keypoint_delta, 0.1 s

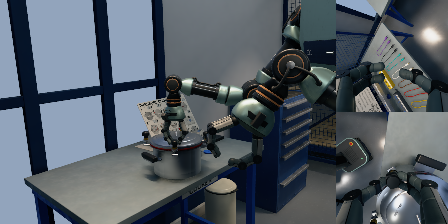R 16 365 1172, 0 100 0, -86 0 51, 21, tips 0 -19 144, 12 19 147, -12 20 146. L 107 237 607, -58 81 4, 81 58 -5, 25, tips 0 22 130, 12 -20 131, -12 -20 130. Base. Camera 556, -1 20 98, 100 4 0

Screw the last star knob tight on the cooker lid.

R500503500487500508513501493t500514495i500487496m500488497 L500500500t500501500i500500500m500500500 B500500500
